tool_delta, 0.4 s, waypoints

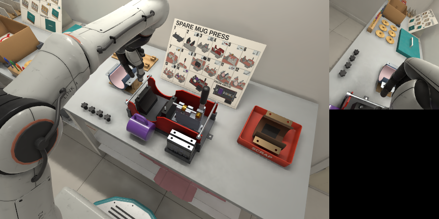R -123 520 541, 13 98 -12, -75 18 64, 13, tips 22 42 176, 22 91 178, 9 62 106, -14 57 94, -31 55 85. Base. Camera 730, -1 81 58, 100 2 0

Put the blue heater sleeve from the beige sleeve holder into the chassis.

R458592501499495480502t500498500i500501499m500500500r500500500l500500500 B500500500
